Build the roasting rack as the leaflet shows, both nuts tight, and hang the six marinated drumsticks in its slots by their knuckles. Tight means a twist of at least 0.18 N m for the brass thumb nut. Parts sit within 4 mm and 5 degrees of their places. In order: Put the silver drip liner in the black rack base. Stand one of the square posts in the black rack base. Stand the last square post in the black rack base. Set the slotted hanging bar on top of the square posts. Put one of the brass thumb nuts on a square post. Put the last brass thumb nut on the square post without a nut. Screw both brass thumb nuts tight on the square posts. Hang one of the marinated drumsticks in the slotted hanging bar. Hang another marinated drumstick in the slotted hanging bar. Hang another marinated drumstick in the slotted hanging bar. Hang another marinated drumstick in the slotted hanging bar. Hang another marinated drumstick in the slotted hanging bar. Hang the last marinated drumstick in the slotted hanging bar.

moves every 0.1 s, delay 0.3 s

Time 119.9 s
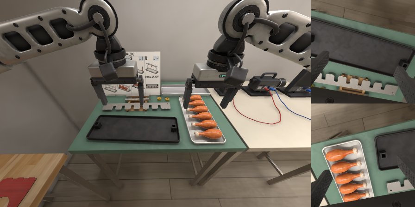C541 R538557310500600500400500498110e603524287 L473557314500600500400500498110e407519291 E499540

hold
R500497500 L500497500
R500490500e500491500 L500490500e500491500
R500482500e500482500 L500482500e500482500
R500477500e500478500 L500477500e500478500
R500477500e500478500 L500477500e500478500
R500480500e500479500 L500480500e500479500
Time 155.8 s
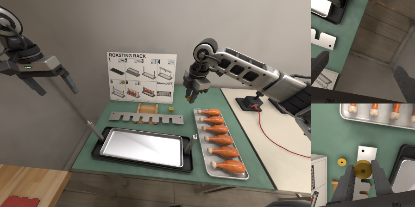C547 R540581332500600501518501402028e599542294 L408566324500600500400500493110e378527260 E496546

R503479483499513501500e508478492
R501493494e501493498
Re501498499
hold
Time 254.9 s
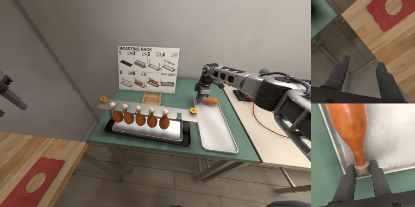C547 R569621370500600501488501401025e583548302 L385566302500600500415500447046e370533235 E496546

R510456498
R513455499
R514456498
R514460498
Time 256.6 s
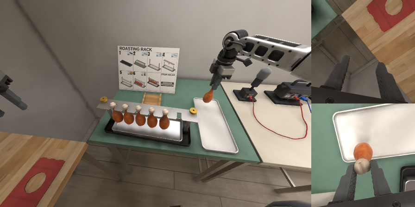C547 R573584353504600501500501400025e607530288 L385566302500600500415500447046e370533235 E496546

R478498442499488499500
R477498443499487500500
R476498444499487500500e506497491
R470497448499487500500e497495503
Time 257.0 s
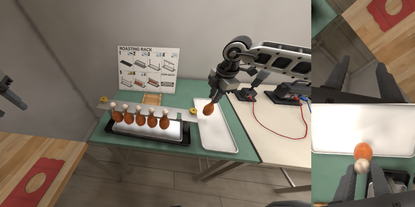C547 R562584325508600503522501402025e615530279 L385566302500600500415500447046e370533235 E496546

R462496454499487500500e489496516
R454496467499489500500e473494532
R447496484499493500500
R445497499499496500500
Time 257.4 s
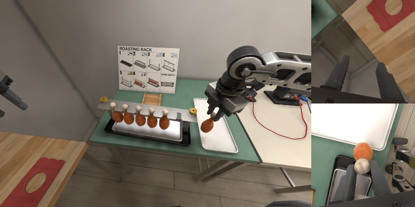C547 R549583302508600505541501409025e614529280 L385566302500600500415500447046e370533235 E496546

R448499508
R463500514
R482501519
R495501521499500503500
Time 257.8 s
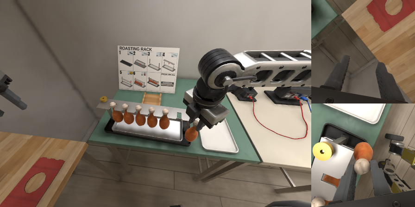C547 R529581299508600504547500412025e594526298 L385566302500600500415500447046e370533235 E496546

R500501521498500506500
R502503517498500506500
R502506511498500504500
R501505506499500502500
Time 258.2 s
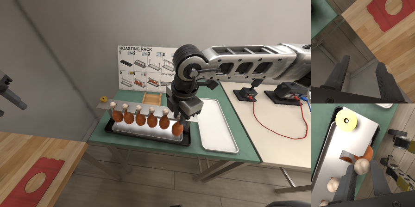C547 R521581307505600503547500412025e591528300 L385566302500600500415500447046e370533235 E496546

hold
hold
R500500500500500501516
hold
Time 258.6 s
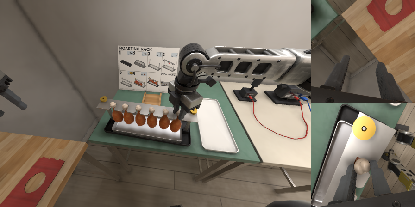C547 R522583312500600500547500412025e593529299 L385566302500600500415500447046e370533235 E496546

hold
hold
hold
hold
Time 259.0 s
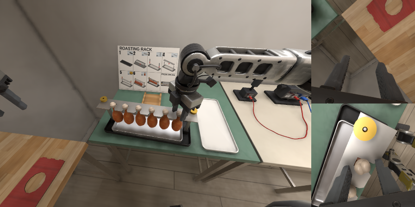C547 R522583312499600500547501412041e593530298 L385566302500600500415500447046e370533235 E496546

hold
R506491499
R515476497
R532472494
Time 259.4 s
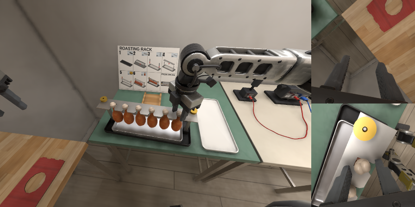C547 R522583312499600500547501412041e593530298 L385566302500600500415500447046e370533235 E496546

R550478490
R561483487
R564485486e545496446
R561486487e538500445
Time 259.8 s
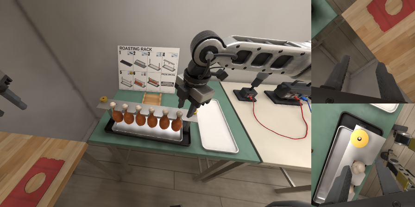C547 R533574310499600501547501412041e606526289 L385566302500600500415500447046e370533235 E496546

R557487488e529505448
R540491492e517504464
R517496496e506501485
hold
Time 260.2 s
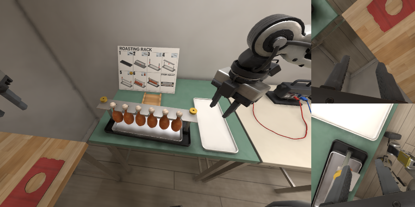C547 R559568304499600501547501412041e623527265 L385566302500600500415500447046e370533235 E496546

hold
hold
hold
hold
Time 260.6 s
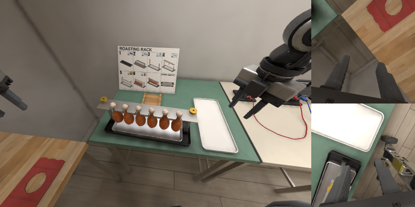C547 R567566302499600500547501412041e625527261 L385566302500600500415500447046e370533235 E496546

hold
hold
hold
hold
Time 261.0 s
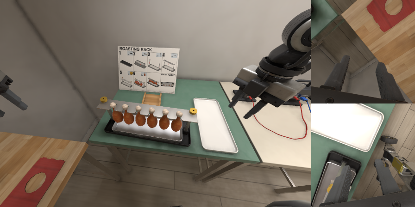C547 R567566302499600500547500412041e625527261 L385566302500600500415500447046e370533235 E496546

hold
hold
hold
hold
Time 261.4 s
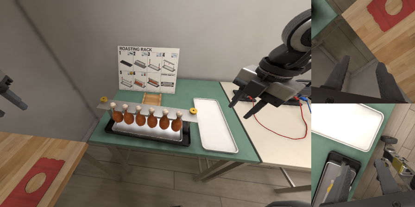C547 R567566302499600500547500412041e624527261 L385566302500600500415500447046e370533235 E496546

done
